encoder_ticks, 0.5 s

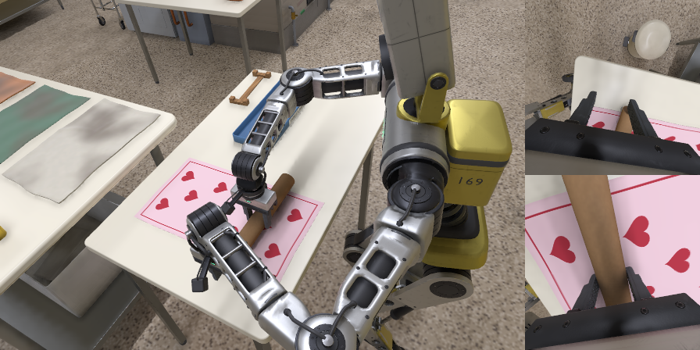R joints 87 -6 -97 75 -91 82 6, 411 105 846, 0 0 -100, 96 -27 0, 47. L joints 84 70 -77 109 90 -97 -66, 406 333 927, 0 0 -100, 97 -25 0, 56. Torso joints 356. Base. Camera 137 688 1668, 27 -65 -71, -96 -25 -13
3042,1985,939,2897,1017,2984,2118,47,3001,2843,1166,3285,3073,942,1296,56,356,0,0,2048

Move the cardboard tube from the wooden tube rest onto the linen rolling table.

3043,1986,939,2898,1017,2984,2118,62,3001,2843,1167,3285,3073,942,1296,56,356,0,0,2048
